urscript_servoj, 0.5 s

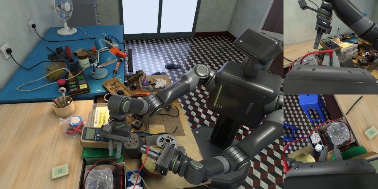R joints 74 27 56 33 -107 -18, 746 -290 850, 38 17 -91, 43 -90 1, 20. L joints 60 -14 60 71 -61 112, 656 -209 846, 17 -98 -1, -97 -17 -15, 7. Torso joints 407. Camera 1006 46 1496, -61 -47 -64, -62 78 1
servoj([1.2917, 0.4785, 0.9752, 0.5678, -1.8715, -0.3225]) # right
rq_move(209) # right
servoj([1.0407, -0.2474, 1.0479, 1.2476, -1.0576, 1.9619]) # left
rq_move(239) # left
set_torso([0.407])

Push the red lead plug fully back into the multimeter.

servoj([1.2134, 0.5462, 1.2142, 0.7067, -1.9533, -0.2714]) # right
servoj([1.1097, -0.2885, 0.8941, 1.2775, -0.9793, 1.8760]) # left
rq_move(255) # left
